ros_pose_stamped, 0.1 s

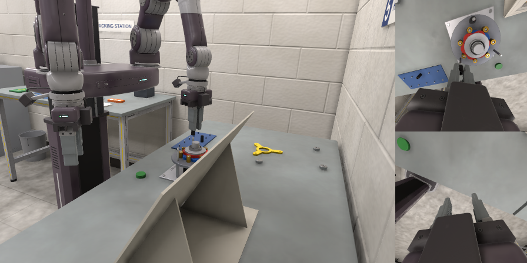R 295 -327 146, 0 0 -100, 70 -72 0, 50. L 394 55 149, -1 0 -100, -31 -95 1, 13. Base. Camera 842 -679 409, -49 82 -31, 85 52 4
right_pose: {position: {x: 0.2945, y: -0.3265, z: 0.1464}, orientation: {x: 0.927, y: 0.375, z: 0.002, w: 0.000}}
right_gripper: {position: 0.0498}
left_pose: {position: {x: 0.3942, y: 0.0546, z: 0.1489}, orientation: {x: 0.988, y: -0.155, z: -0.004, w: 0.003}}
left_gripper: {position: 0.0127}
base: {forward: 0.0000, left: 0.0000, turn_left: 0.000}

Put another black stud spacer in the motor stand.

right_pose: {position: {x: 0.2948, y: -0.3268, z: 0.1462}, orientation: {x: 0.927, y: 0.375, z: 0.002, w: 0.000}}
left_pose: {position: {x: 0.3943, y: 0.0546, z: 0.1481}, orientation: {x: 0.988, y: -0.155, z: -0.004, w: 0.002}}
left_gripper: {position: 0.0000}
